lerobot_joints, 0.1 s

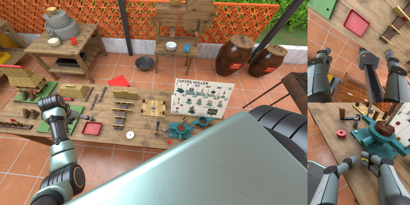R joints -35 15 58 163 -38 -88, 206 -329 787, 82 20 -54, 40 -87 28, 8, tips 0 -13 145, 12 12 146, -12 12 147. L joints 24 0 79 0 -103 90, 544 237 1011, 0 0 -100, 0 -100 0, 126, tips 0 75 145, 12 -74 147, -12 -74 147. Torso joints 933. Base. Head -26 57. Camera 114 -31 1680, 48 -23 -84, -44 -90 0
{"right_j1.pos": -35.2, "right_j2.pos": 15.4, "right_j3.pos": 57.9, "right_j4.pos": 162.7, "right_j5.pos": -37.9, "right_j6.pos": -87.8, "right_grip.pos": 6, "right_thumb_x.pos": 0.0, "right_thumb_y.pos": -12.8, "right_thumb_z.pos": 145.5, "right_index_x.pos": 11.5, "right_index_y.pos": 12.3, "right_index_z.pos": 146.2, "right_middle_x.pos": -11.5, "right_middle_y.pos": 11.9, "right_middle_z.pos": 146.9, "left_j1.pos": 24.4, "left_j2.pos": -0.1, "left_j3.pos": 79.0, "left_j4.pos": -0.1, "left_j5.pos": -103.4, "left_j6.pos": 90.0, "left_grip.pos": 100, "left_thumb_x.pos": 0.0, "left_thumb_y.pos": 75.1, "left_thumb_z.pos": 145.4, "left_index_x.pos": 11.5, "left_index_y.pos": -74.1, "left_index_z.pos": 146.5, "left_middle_x.pos": -11.5, "left_middle_y.pos": -74.1, "left_middle_z.pos": 146.5, "t1.pos": 932.5, "forward.pos": 0.0, "left.pos": 0.0, "turn_left.pos": 0.0, "pan.pos": -25.9, "tilt.pos": 57.4}

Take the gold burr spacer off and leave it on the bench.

{"right_j1.pos": -35.5, "right_j2.pos": 15.1, "right_j3.pos": 57.5, "right_j4.pos": 163.0, "right_j5.pos": -38.5, "right_j6.pos": -88.5, "right_grip.pos": 6, "right_thumb_x.pos": 0.0, "right_thumb_y.pos": -12.8, "right_thumb_z.pos": 145.0, "right_index_x.pos": 11.5, "right_index_y.pos": 12.4, "right_index_z.pos": 146.2, "right_middle_x.pos": -11.5, "right_middle_y.pos": 12.1, "right_middle_z.pos": 146.4, "left_j1.pos": 24.5, "left_j2.pos": -0.1, "left_j3.pos": 78.8, "left_j4.pos": -0.1, "left_j5.pos": -103.4, "left_j6.pos": 90.0, "left_grip.pos": 100, "left_thumb_x.pos": 0.0, "left_thumb_y.pos": 75.2, "left_thumb_z.pos": 145.4, "left_index_x.pos": 11.5, "left_index_y.pos": -74.1, "left_index_z.pos": 146.5, "left_middle_x.pos": -11.5, "left_middle_y.pos": -74.1, "left_middle_z.pos": 146.5, "t1.pos": 932.5, "forward.pos": -0.1, "left.pos": 0.2, "turn_left.pos": 0.0, "pan.pos": -25.8, "tilt.pos": 57.4}
